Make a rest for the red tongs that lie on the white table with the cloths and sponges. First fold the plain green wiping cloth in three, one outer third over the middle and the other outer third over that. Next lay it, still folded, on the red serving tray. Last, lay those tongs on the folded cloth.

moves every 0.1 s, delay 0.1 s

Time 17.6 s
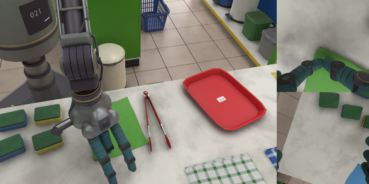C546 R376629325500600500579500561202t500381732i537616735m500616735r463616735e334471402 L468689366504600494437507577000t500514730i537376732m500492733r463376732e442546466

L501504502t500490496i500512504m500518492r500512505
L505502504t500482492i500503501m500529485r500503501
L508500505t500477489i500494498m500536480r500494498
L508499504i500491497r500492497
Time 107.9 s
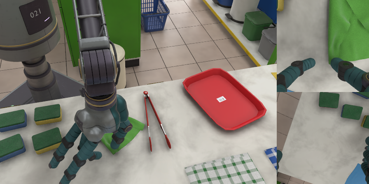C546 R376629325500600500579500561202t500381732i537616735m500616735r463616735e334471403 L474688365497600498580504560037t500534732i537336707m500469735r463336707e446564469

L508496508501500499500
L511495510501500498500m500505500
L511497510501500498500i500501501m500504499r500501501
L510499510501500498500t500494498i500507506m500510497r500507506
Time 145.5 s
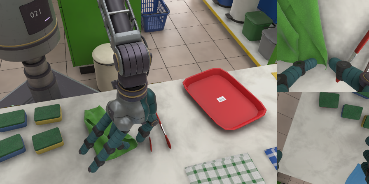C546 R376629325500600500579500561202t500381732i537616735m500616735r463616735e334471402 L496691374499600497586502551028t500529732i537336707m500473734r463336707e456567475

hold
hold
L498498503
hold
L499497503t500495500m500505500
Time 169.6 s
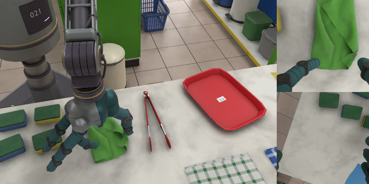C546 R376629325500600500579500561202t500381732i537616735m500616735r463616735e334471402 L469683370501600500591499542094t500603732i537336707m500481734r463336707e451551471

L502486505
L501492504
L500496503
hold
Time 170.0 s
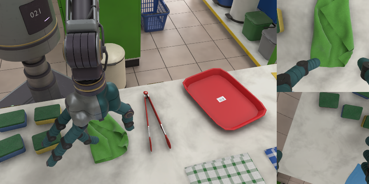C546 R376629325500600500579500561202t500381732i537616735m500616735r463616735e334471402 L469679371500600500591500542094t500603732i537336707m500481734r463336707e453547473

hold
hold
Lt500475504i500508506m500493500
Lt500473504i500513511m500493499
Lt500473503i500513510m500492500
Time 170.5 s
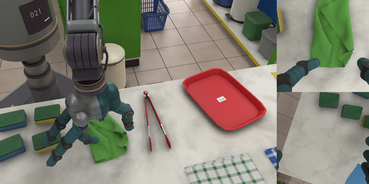C546 R376629325500600500579500561202t500381732i537616735m500616735r463616735e334471402 L469679371500600500591500542091t500598733i537338709m500479734r463336707e453547473

Lt500473501i500514510m500491501
Lt500473499i500514509m500492501
Lt500473498i500514509
Lt500474496i500515508
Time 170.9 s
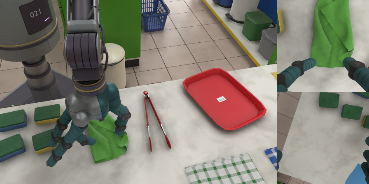C546 R376629325500600500579500561202t500381732i537616735m500616735r463616735e334471402 L469679371500600500591500542066t500563736i537356722m500469735r463336707e453547473

Lt500479497i500515508
Li500515507
Li500515507
Li500516506
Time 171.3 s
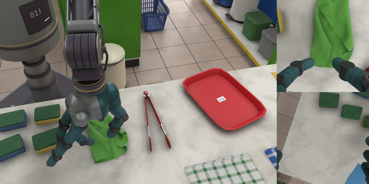C546 R376629325500600500579500561202t500381732i537616735m500616735r463616735e334471402 L469679371500600500591500542042t500536732i537375732m500466735r463336707e453547473

Li500516506
Li500516505
L499498502499502500500i500516504
L500499502499504500500i500516504
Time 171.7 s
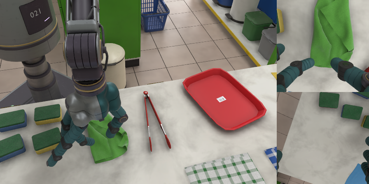C546 R376629325500600500579500561202t500381732i537616735m500616735r463616735e334471402 L469679371500600500591500542039t500534732i537395740m500466735r463336707e453547473

L500500503500505500500i500516503
L500501503500506500500i500516503
L499501502500506500500i500516502
L500501502500506500500i500516502
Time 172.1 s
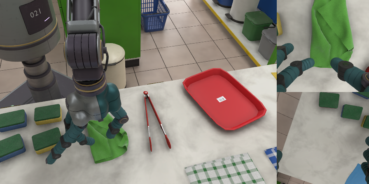C546 R376629325500600500579500561202t500381732i537616735m500616735r463616735e334471402 L469680371500600500593500536039t500534732i537416744m500466735r463336707e454547473

L499501503500506501500i500516501
L500501503499506500500i500512500
L500501503499506500500i500508499
L500500502500506500500i500506499
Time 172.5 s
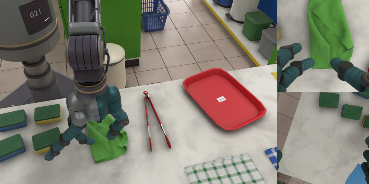C546 R376629325500600500579500561202t500381732i537616735m500616735r463616735e334471402 L469681372500600500596500528039t500534732i537435746m500466735r463336707e454548474

L499500502500506500500i500506499
L499500502500506500500i500506499
L500501503499506500500i500506499
L500501503499506500500i500505499
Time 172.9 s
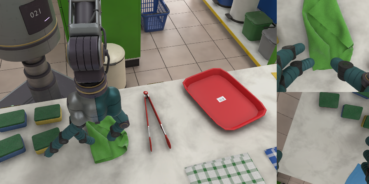C546 R376629325500600500579500561202t500381732i537616735m500616735r463616735e334471402 L469682372500600500598500519039t500534732i537443745m500466735r463336707e454549474

L500501503500506500500i500505498
L499500502500506501500i500504498
L499500502500505501500i500504498
Li500505498
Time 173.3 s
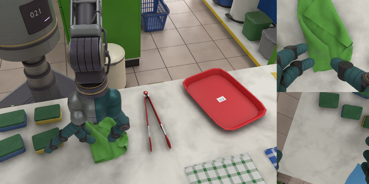C546 R376629325500600500579500561202t500381732i537616735m500616735r463616735e334471402 L469683372499600500599501510039t500534732i537450743m500466735r463336707e455550474

Li500505498
Li500505498
Li500505498
L500498502i500505498
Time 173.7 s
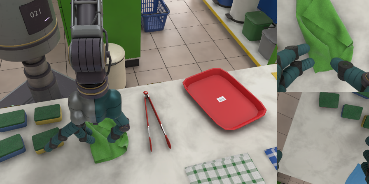C546 R376629325500600500579500561202t500381732i537616735m500616735r463616735e334471402 L470684372499600500600501508039t500534732i537456740m500466735r463336707e455550474

Li500505498
Li500505498
Li500504498
Li500504497
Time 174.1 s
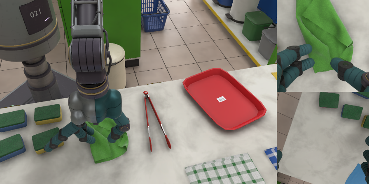C546 R376629325500600500579500561202t500381732i537616735m500616735r463616735e334471402 L470684372499600500600501508039t500534732i537462737m500466735r463336707e455550474

Li500503498
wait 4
L500506502
L500514502
L499516502
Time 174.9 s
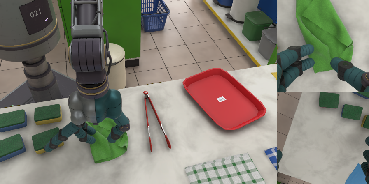C546 R376629325500600500579500561202t500381732i537616735m500616735r463616735e334471402 L470684372499600500600501508039t500534732i537466735m500466735r463336707e455551474

L499512501
L499507501499500499500
L499505502
L499502502
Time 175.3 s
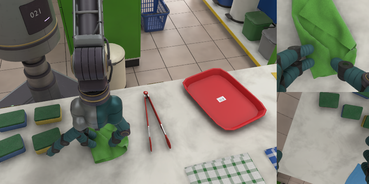C546 R376629325500600500579500561202t500381732i537616735m500616735r463616735e334471402 L470691372499600500600501508039t500534732i537466735m500466735r463336707e454556473

hold
hold
Lt500515500
Lt500518501
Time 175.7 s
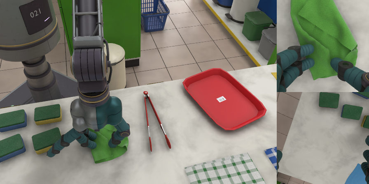C546 R376629325500600500579500561202t500381732i537616735m500616735r463616735e334471402 L470691372499600500600501508040t500534732i537466735m500466735r463336707e454556473

Lt500518501
Lt500518500
Lt500518499
Lt500514499
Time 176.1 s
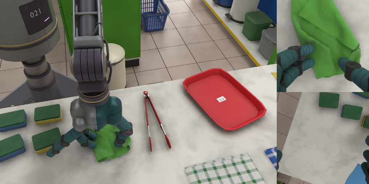C546 R376629325500600500579500561202t500381732i537616735m500616735r463616735e334471402 L470691372499600500600501508062t500556733i537466735m500466735r463336707e454556473

hold
hold
hold
hold
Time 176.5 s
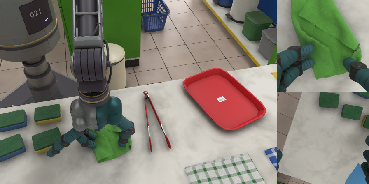C546 R376629325500600500579500561202t500381732i537616735m500616735r463616735e334471402 L470691372499600500600501508072t500566732i537466735m500466735r463336707e454556473

hold
hold
L499499501
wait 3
Lt500517500
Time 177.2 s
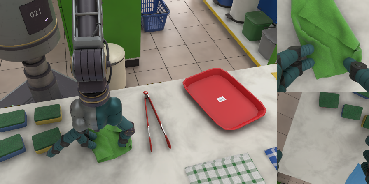C546 R376629325500600500579500561202t500381732i537616735m500616735r463616735e334471402 L470692372499600500600501508072t500567732i537467735m500466735r463336707e453557473

hold
Lt500516500
hold
Lt500504500
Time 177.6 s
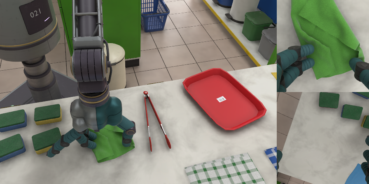C546 R376629325500600500579500561202t500381732i537616735m500616735r463616735e334471402 L470692372499600500600501508088t500583732i537467735m500466735r463336707e453557473

hold
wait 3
L500490502
L501481503
L502474502
